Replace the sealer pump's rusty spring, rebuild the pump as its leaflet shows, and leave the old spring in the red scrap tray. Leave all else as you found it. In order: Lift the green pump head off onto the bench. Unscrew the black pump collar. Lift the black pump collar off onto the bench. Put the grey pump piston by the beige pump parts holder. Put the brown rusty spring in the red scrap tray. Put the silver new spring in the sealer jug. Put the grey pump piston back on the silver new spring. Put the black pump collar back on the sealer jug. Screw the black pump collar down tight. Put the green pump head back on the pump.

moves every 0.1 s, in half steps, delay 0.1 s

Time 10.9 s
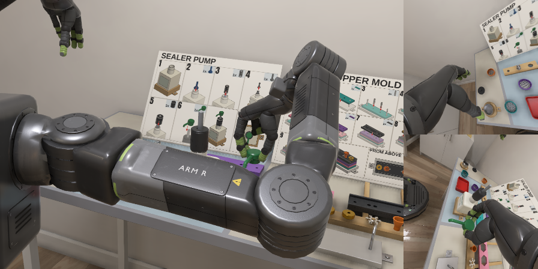C521 R531588443500600500424500565023t515526624i525564625m506565625r490543556l478542551e530570363 L421545505500600500498500400096t515512623i521394624m504394625r487393622l472396602e354539474

R505578493
R500574496
R499568498
R497564499t505536485i496479492
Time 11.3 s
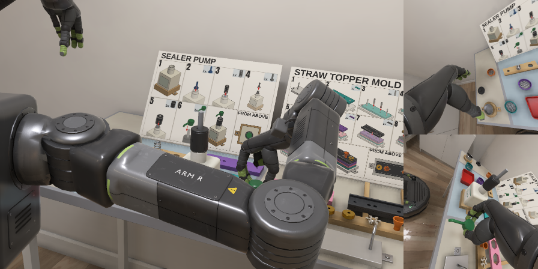C521 R533604442500600500424500565023t515526624i525564625m506565625r490543556l478542551e528572358 L421545505500600500498500400096t515512623i521394624m504394625r487393622l472396602e354539474

R497560499
R497556499
R497550499e496512497
R498544501
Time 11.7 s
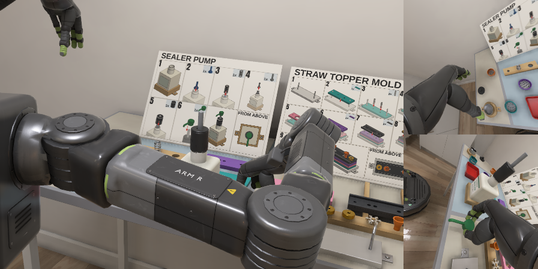C521 R533616442500600500424500565023t515526624i524564625m506565625r490543556l478542551e527573357 L421545505500600500498500400096t515512623i521394624m504394625r487393622l472396602e354539474

R498526501
hold
hold
R499498498
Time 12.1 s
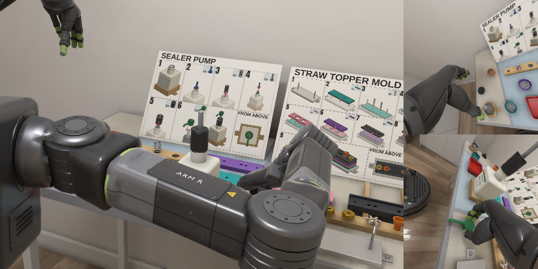C521 R533621442500600500424500565023t515526624i524564625m506565625r490543556l478542551e527574357 L421545505500600500498500400096t515512623i521394624m504394625r487393622l472396602e354539474

hold
hold
R497500499
R497504499
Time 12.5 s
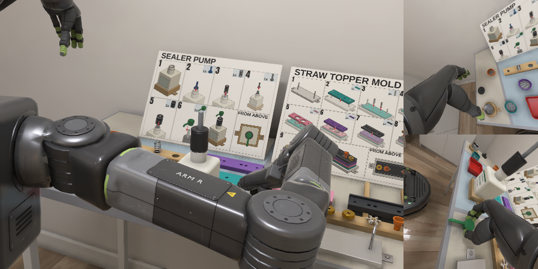C521 R533621442500600500424500566023t515526624i524564625m506565625r490543556l478542551e527574357 L421545505500600500498500400096t515512623i521394624m504394625r487393622l472396602e354539474

R497506499
R499506498
R499504498
R497504499
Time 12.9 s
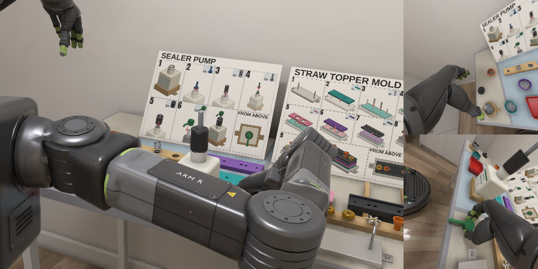C521 R533623442500600500424500565023t515526624i524564625m506565625r490543556l478542551e527574357 L421545505500600500498500400096t515512623i521394624m504394625r487393622l472396602e354539474

R497504499
R497498499
hold
hold
